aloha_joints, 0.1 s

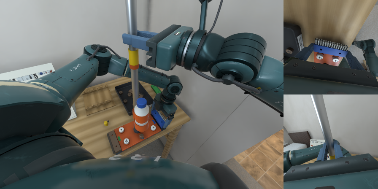R joints 78 11 -68 115 -121 27 -155, 331 211 458, 4 100 -3, 100 -4 0, 21. L joints 81 28 -106 88 88 -79 30, 438 145 42, -18 11 -98, -51 -86 0, 103. Torso joints 353. Base. Head 32 46. Camera 98 42 562, 59 37 -72, 52 -85 0
[1.407, 0.497, -1.858, 1.533, 1.539, -1.387, 0.516, 0.94, 1.355, 0.199, -1.181, 2.000, -2.111, 0.480, -2.700, 0.19, 0.353, 0.000, 0.000, 0.000, 0.551, 0.798]

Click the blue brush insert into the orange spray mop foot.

[1.406, 0.498, -1.857, 1.533, 1.541, -1.387, 0.521, 0.85, 1.353, 0.199, -1.183, 2.000, -2.114, 0.484, -2.698, 0.00, 0.353, 0.000, 0.000, 0.000, 0.551, 0.798]
